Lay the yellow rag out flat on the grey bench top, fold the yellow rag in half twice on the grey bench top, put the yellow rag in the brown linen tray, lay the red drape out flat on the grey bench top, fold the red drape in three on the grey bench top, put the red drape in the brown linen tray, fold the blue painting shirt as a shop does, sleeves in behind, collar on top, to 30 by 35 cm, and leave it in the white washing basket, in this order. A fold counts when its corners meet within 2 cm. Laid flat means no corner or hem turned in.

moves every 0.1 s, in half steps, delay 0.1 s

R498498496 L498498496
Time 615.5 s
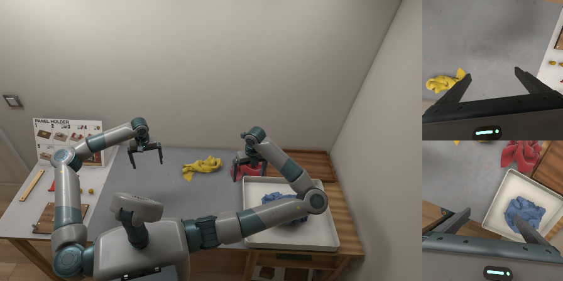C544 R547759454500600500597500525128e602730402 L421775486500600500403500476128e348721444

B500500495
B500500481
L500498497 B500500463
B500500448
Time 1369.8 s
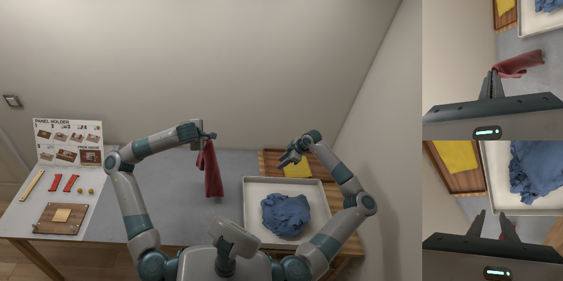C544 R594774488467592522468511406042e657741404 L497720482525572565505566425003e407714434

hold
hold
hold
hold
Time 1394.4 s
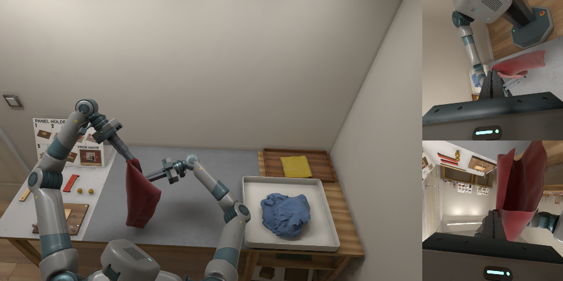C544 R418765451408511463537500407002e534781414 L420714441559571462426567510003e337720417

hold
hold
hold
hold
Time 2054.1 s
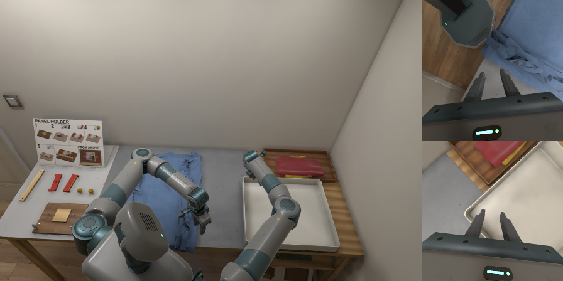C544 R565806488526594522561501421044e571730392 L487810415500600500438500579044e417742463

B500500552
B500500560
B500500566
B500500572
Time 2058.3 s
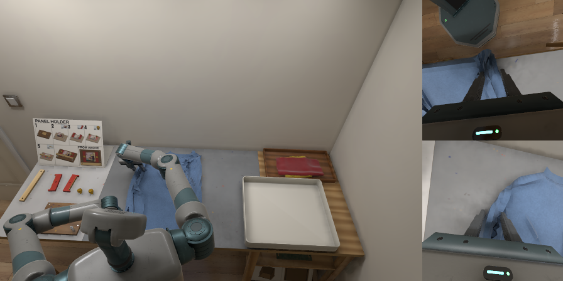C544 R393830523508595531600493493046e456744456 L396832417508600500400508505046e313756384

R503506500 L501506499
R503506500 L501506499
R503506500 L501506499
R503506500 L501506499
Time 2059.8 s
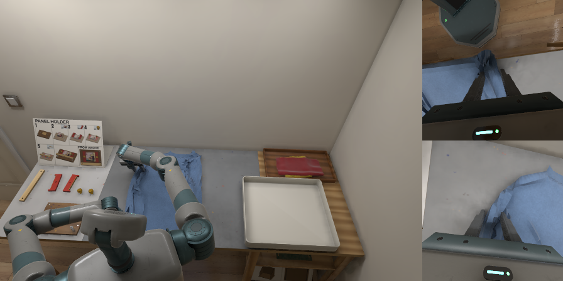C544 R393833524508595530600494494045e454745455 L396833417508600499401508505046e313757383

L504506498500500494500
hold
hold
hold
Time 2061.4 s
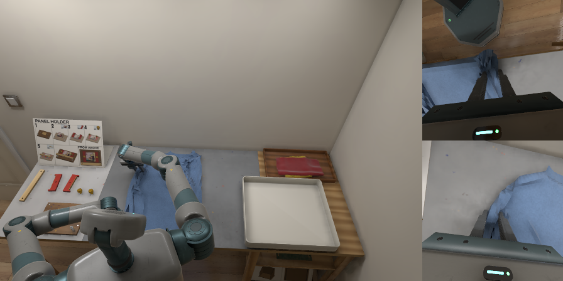C544 R394833524508595531600494494032e456745456 L397833417512599499401512506032e313758383

R506504500500500500497
hold
hold
hold
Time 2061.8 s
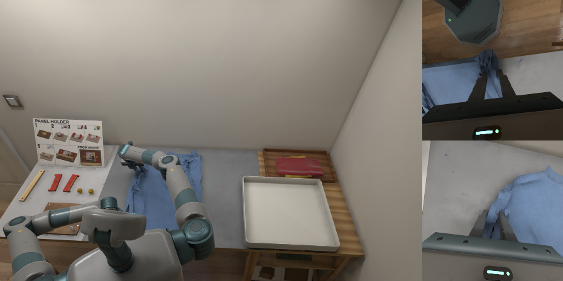C544 R394833524507595530600494494033e456745456 L398833417512599499401512506033e313758383

hold
R506502500500500497490 L501504499499500501490
R508504500500500497490 L503504497499500501490
R508504500501500499497 L506506497501500501490
R511504499 L507506498501500501497
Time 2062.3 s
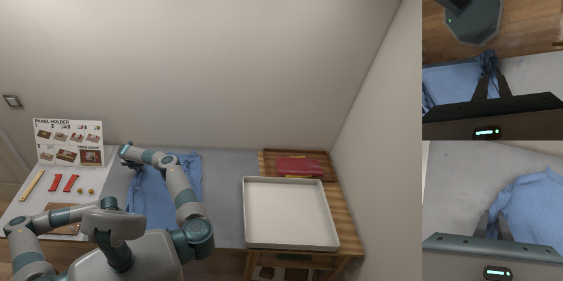C544 R394833524508595530600493494021e456745456 L398833417512599499401512506022e313758383

R514504499500500500497 L510506498
R514504499 L510506498
hold
hold
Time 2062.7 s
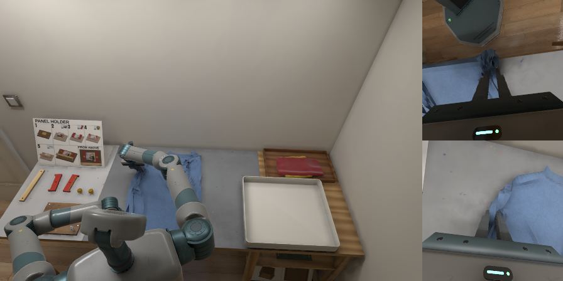C544 R395833524508595531600493494018e457745456 L399833417512599500401512506020e314758383

hold
L503506497
R507504498500502500491 L503506497499500501490
hold
R507506498 L506506497
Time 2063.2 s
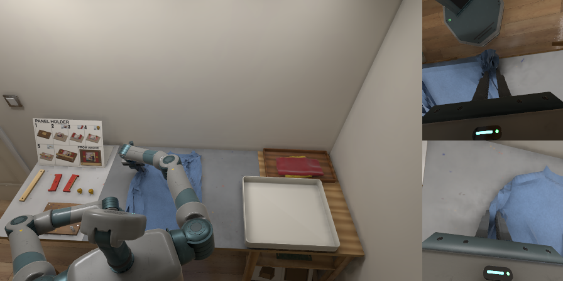C544 R396833524509595530600493493008e458745456 L399833417512599500401512506012e314758384

R510506498 L507506495
R513506498 L510506495500500500500
L511506497500500500497
L508506497
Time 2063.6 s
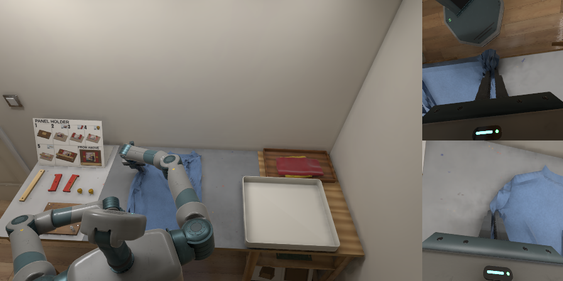C544 R397833524508595530600493493008e459745457 L400833417512599500401512506012e315758384

hold
hold
hold
R507506498500500500495 L503506497500500500495
L503506497500500500495
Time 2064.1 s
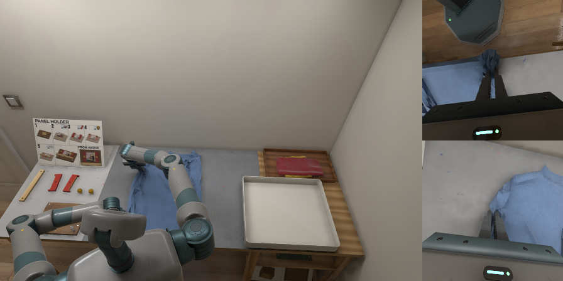C544 R397833524508595530600493493007e459745457 L401833417512599500401512506008e315758384

hold
hold
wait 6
R506500497 L503502497499500504500
R506494497500500503500 L501496499
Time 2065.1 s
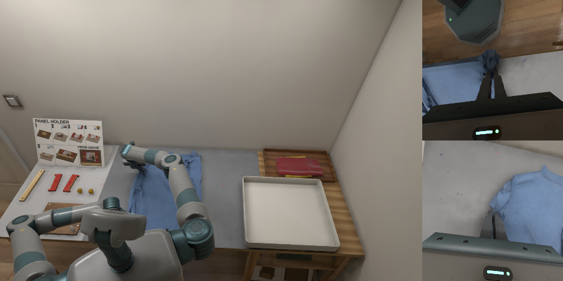C544 R397833524508595530600494493005e460745457 L401833417512599500401512505008e315758384

R506484497500498506500 L501486499499500510500
R504472498500498508500 L501478496499500513500
R503462497501498511500 L503472494499500513500
R503460497501498511500 L502472491499500513500
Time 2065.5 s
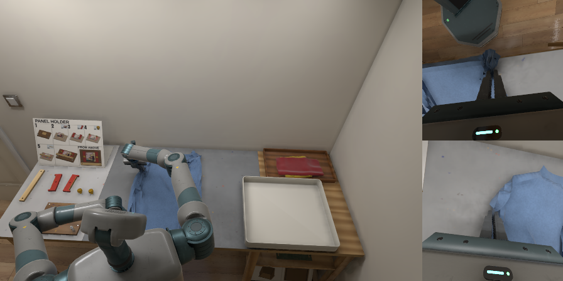C544 R398830524505595531600497494005e465743459 L401830417506600499400506505008e318756388

R504460498501498511500 L504472493499500513500
R508462500501498511500 L505474494501500514500
R513464498501498511500 L508476497501500511500
R517466496501498511500 L511478497501500511500
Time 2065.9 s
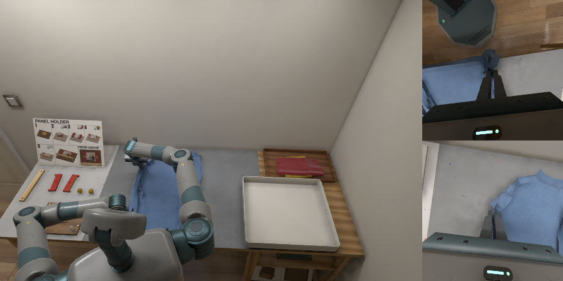C544 R399824524498595531600503495005e473740461 L401826416499600500400499505008e321752392

R518468498499498510500 L513480495499500510500
R518468498500498508500 L513482495499502510500
R515474498500500508500 L511486497
R511482497 L508490497500500506500
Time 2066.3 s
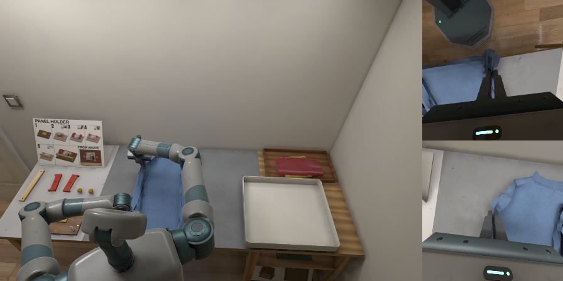C544 R402819524493595531600509496005e480737463 L403823416494600499400494506008e326750396

R507490498
hold
R501496499
hold
hold
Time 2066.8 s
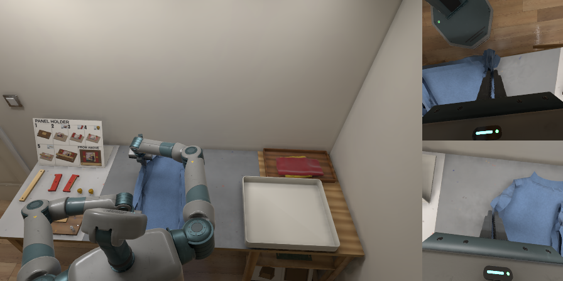C544 R402818524492595531599510496005e482737463 L404823416493600499400493505008e327750397

hold
hold
R498496496
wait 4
R503494497501498501500 L503496497
R507490498500498503500 L507494495501500501500
R516482501500498506500 L510490495502500504500
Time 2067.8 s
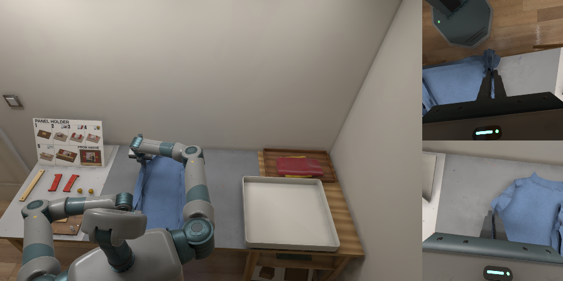C544 R403817524491594532599510496005e483737463 L404822416493600500400493505008e327750397

R523476502500498508500 L513488495502500507500
R530474503502498510500 L515486495500500508500
R531474504502498510500 L518486495500502508500
R533476503502498510500 L521488495502502507500
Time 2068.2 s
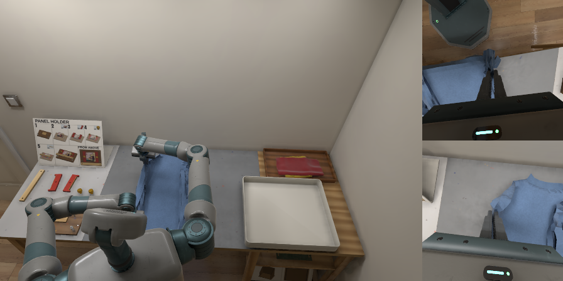C544 R407814524487594532599515497005e491735464 L407821415489599500401489506008e331749400

R533480503502498510500 L520490493502500507500
R535486500502498510500 L518494495500500508500
R535492500503498511500 L518496495500500508500
R538496500503498511500 L520498493500500508500
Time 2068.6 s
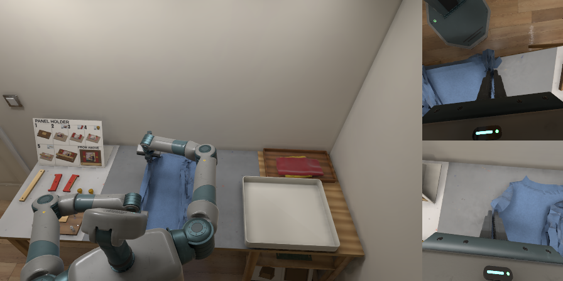C544 R412812525482593533598520499005e497735464 L409820415485599501401485506008e335748402

R540498498503498511500 L521498492
R538498497502498510500 L521500492500500506500e532494515
R537498498502500510500 L521502492500500506500e532486518
R535500500502500510500 L520502493499500507500e535478521
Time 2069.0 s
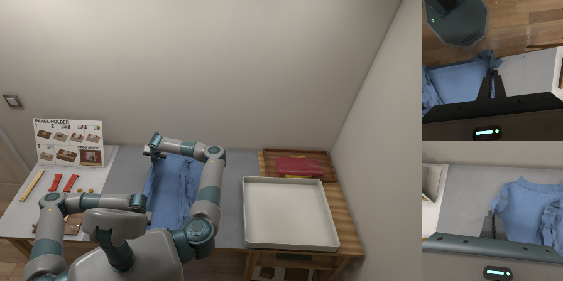C544 R419812525476591534597526500005e510736462 L413820414481598501402481506008e342747406

R534504498502500510500 L518502492499500507500e535476521
R534506498502498510500 L518502495500500508500
R535510497502498510500 L518502495
R534512496502498510500 L515504495500500508500
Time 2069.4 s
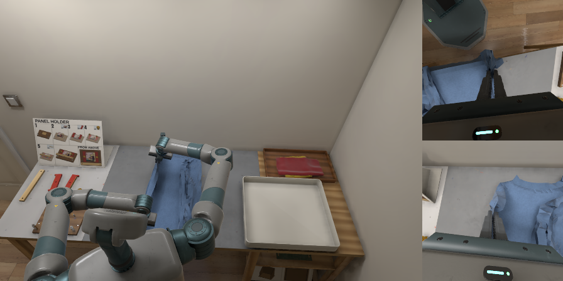C544 R424813525471589534595530500005e516737461 L416821414477597501403477506008e347744408

R531516496502498510500 L514506496
R528522496502498510500 L513508495500500508500e530494511
R527526497502498510500 L513508495500500508500e532486513
R525528499502498510500 L511510497500500508500e536478514
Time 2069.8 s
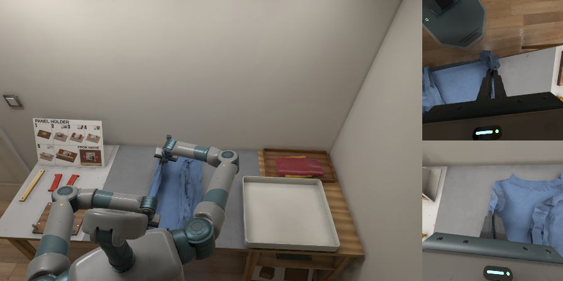C544 R429817524466587535593536502005e524740458 L419822414473596502404473506008e354743411

R522530496502498510500 L511510497500500508500e536478514
R520530496502500510500 L510512498500500508500
R518528498502500510500 L508512497500500508500
R513522498 L506510497
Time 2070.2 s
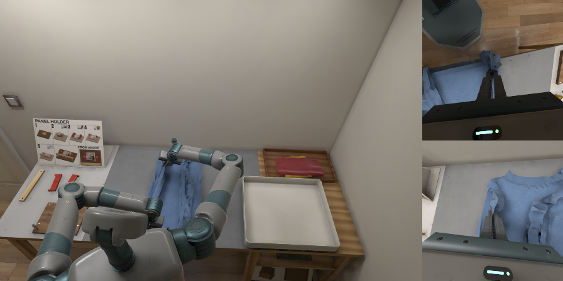C544 R433822524461585535591541503005e529743456 L421824414468595502405468506008e360741413

R510516498500498506500 L503506497500500506500
L500504497
hold
hold
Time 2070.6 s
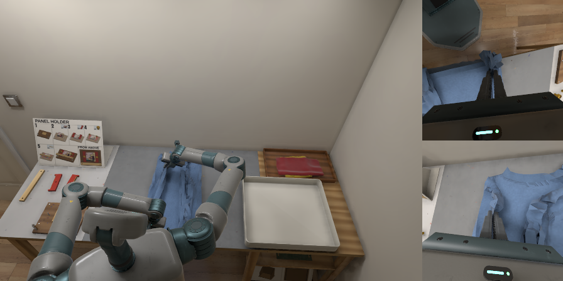C544 R434824524459584534590543503005e530745455 L421825414466594502406466506008e362741413

hold
R501498499 L503498497
R504498498 L507498495
R508498497500502500500 L515498495500498500500
R513498495 L521500495
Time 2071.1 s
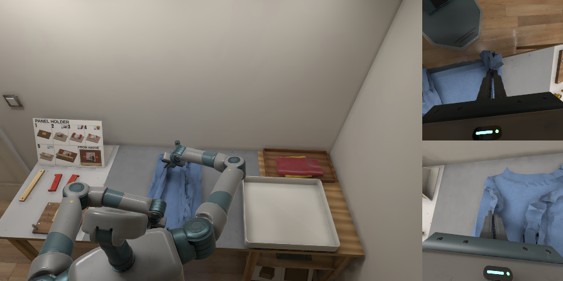C544 R435825524459584534590543503005e531745455 L422825414466594502406466505008e363742413

R514500494 L524502495
R513502495 L524504495
R511506497 L521508495
R510510498 L517512496
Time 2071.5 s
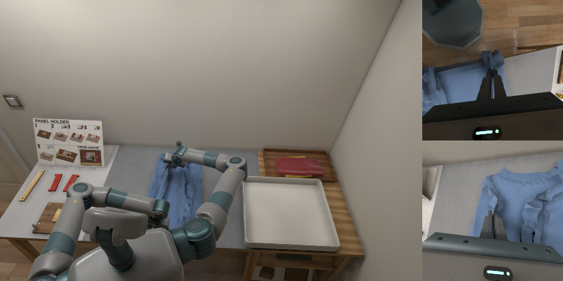C544 R437825524459584535590543503005e533745454 L426826413466594502406466505008e367743413

R507512498 L511512497
L506510497
R501504499
hold
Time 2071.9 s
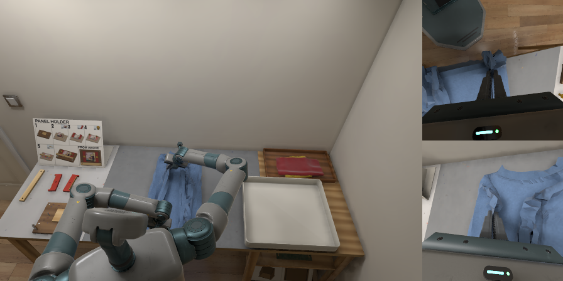C544 R438827524459584534590543503005e533746453 L427828413466594502406466505008e368744413

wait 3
R501498499 L501500496
R506500497 L504500496
R513500498 L508502494
R515502498 L511502494
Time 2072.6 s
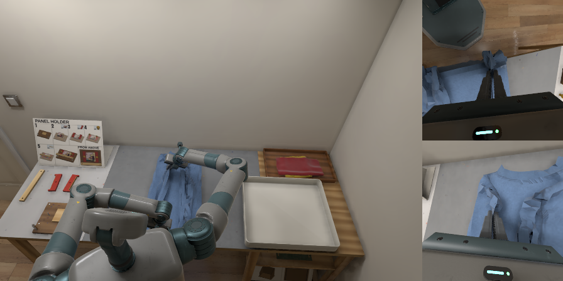C544 R439828524459584534590543503005e534746453 L428828413466594502406466505008e369744413

R514500499
R510500498 L507500495
R506498500 L504500496
hold
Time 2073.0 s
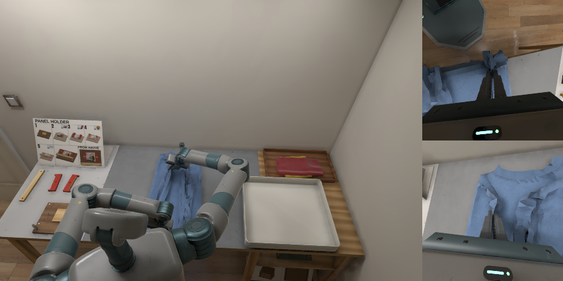C544 R441828524459584534590543503005e535746453 L429829413466594502406466505008e370745413

hold
hold
hold
R499496499503502500521 L500498494499500501518
L498498496500500500500
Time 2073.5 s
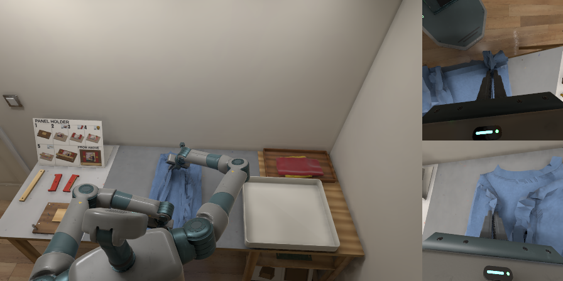C544 R441828524459584534590543503006e535746453 L430829413466594502406466505008e371745413

L500498497
R498498496
hold
hold
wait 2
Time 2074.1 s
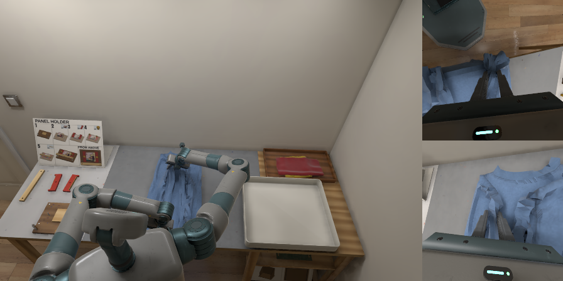C544 R441828524459584536590543502026e535746452 L430829413466594502406466505026e371745413

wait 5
R497496497
hold
hold
hold
hold
R503490494499498499500 L499488499
R507480493 L499478501499500499500
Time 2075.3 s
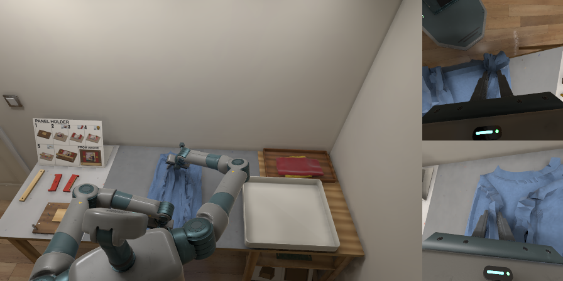C544 R441828524459584535590543502026e535746453 L430829413466594502406466505026e371745413

R514462488499498499500 L503460503
R518448484 L507448501498500496500
R520440481498500496500 L510438498500500494500
R519438479 L510434498500500492500
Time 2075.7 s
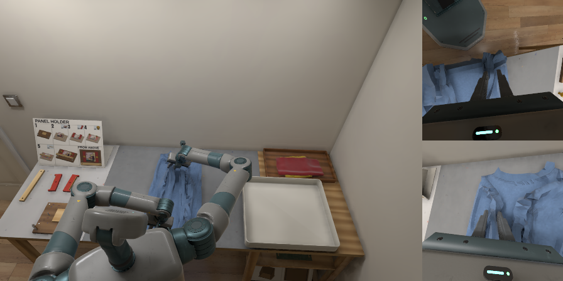C544 R443822523459585535590542503026e538743452 L430823413467594501406467505026e370742414

R516434482498500493500 L508434497500500492500
R512436484500502492500 L510436498501500490500
R508444488500502492500 L510448498500500492500
R505460491500502492500 L508464497
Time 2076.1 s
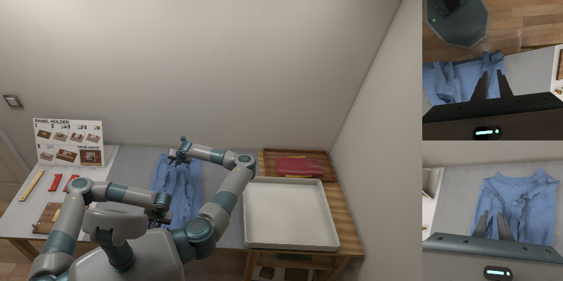C544 R446811520463586534592539502026e541737451 L432812413473596501404473505026e367735415

L506480497498500496500
L503490497
hold
hold
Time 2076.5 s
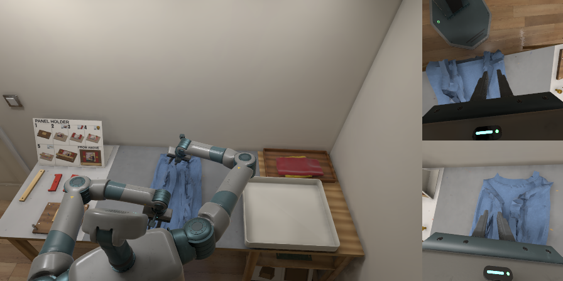C544 R447809520465587534593536501026e541736452 L433809413474597501404474506026e367734415

hold
B499500499
B495501492
B486504478
B476507463
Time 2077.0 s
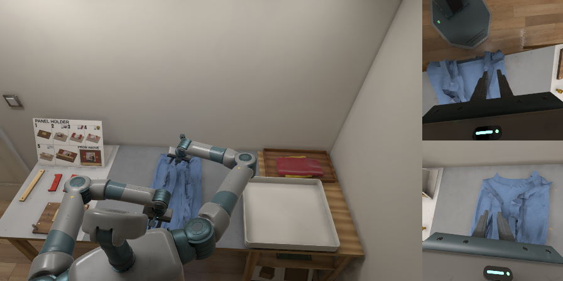C544 R450809519466588535593536500026e546736446 L435809413475597501404475507026e370734415

R504490490 B468510450
B461512439
B457513432
B455514429
